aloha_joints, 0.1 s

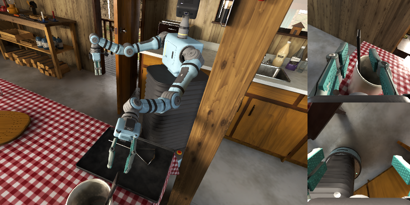R joints 69 0 46 0 -115 0, 552 -212 166, 0 0 -100, 0 -100 0, 120. L joints 48 33 58 -38 -57 72, 553 660 262, 40 89 -21, 90 -35 25, 41. Torso joints 290. Camera 600 954 698, -34 -75 -57, -93 35 10
[0.841, 0.577, 1.005, -0.659, -0.987, 1.257, 0.34, 1.212, 0.000, 0.795, 0.000, -2.007, 0.000, 1.00, 0.290]

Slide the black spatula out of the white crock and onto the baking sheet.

[0.924, 0.575, 0.830, -0.722, -0.890, 1.318, 0.34, 1.213, -0.001, 0.793, 0.000, -2.006, 0.001, 1.00, 0.290]
